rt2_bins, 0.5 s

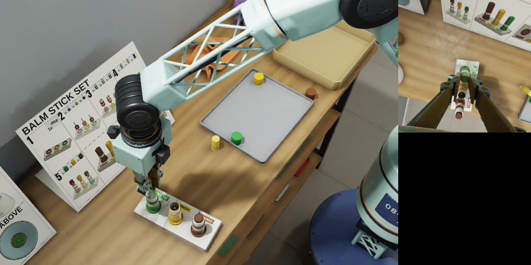R 639 -562 148, 0 0 -100, -99 -15 0, 22. Camera 1027 -110 1194, -47 -35 -81, -61 79 1

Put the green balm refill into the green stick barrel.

0 128 129 119 128 128 128 255
